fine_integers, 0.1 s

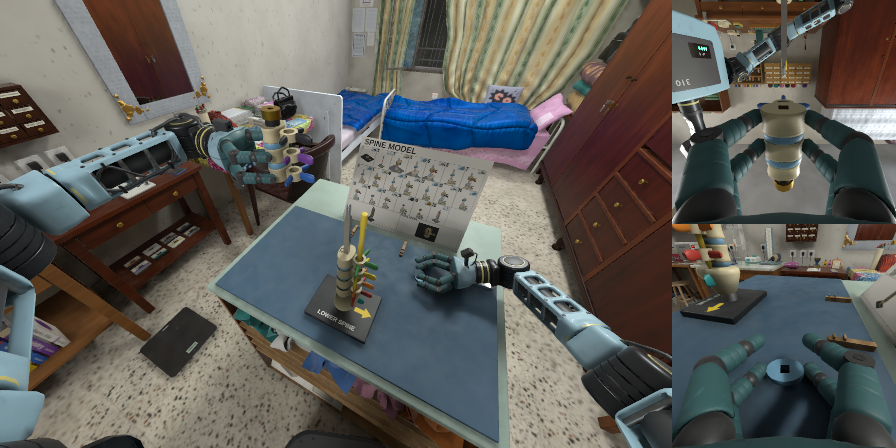R 543 -196 35, 9 96 -28, 100 -9 0, 38, tips 19 -27 131, 19 27 131, -19 30 131, -19 -27 131. L 475 146 403, -35 -94 0, 94 -35 1, 39, tips 18 27 131, 19 -29 131, -19 -27 131, -19 27 131. Base. Camera 137 9 583, 73 8 -68, 11 -99 0
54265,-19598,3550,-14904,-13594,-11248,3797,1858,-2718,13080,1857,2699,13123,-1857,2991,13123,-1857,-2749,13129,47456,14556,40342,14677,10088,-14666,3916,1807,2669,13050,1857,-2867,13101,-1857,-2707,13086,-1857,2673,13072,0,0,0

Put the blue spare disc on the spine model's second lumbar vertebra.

54194,-19531,4260,-14899,-13619,-11258,3812,1858,-2719,13104,1857,2738,13129,-1857,2499,13029,-1857,-2398,13069,47458,14553,40364,14675,10087,-14667,2471,1803,1162,12646,1957,-267,12201,-1757,-212,12192,-1757,271,12270,1,-3,1
